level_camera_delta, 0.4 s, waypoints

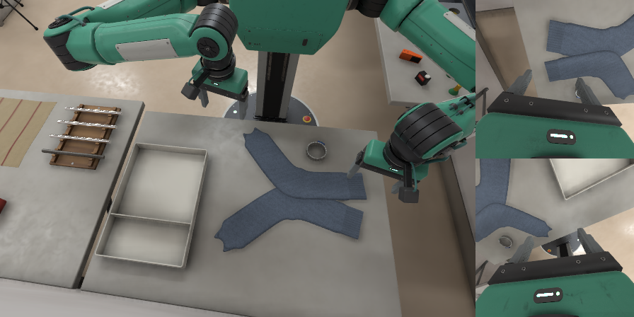R -50 514 415, 0 100 0, -92 -1 39, 92. L 301 579 243, 0 100 0, -92 0 39, 92. Base. Camera 1514, -3 88 47, 100 3 0

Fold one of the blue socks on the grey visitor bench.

R523525511500530499487 L504513516500529500487 B500500500
